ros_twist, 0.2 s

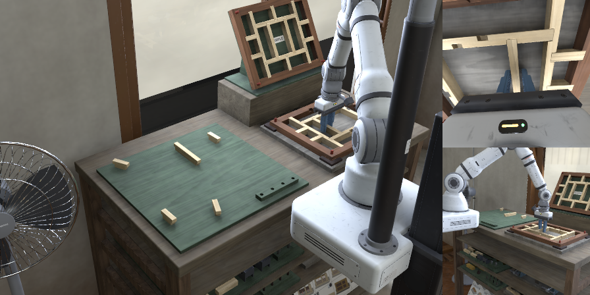R 526 -330 39, -1 -1 -100, -1 100 -1, 23. Camera -490 996 996, 65 -53 -54, -63 -78 1

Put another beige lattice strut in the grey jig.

twist: {linear: {x: 0.002, y: -0.001, z: 0.018}, angular: {x: 0.00, y: 0.00, z: 0.00}}
gripper: {position: 0.023}
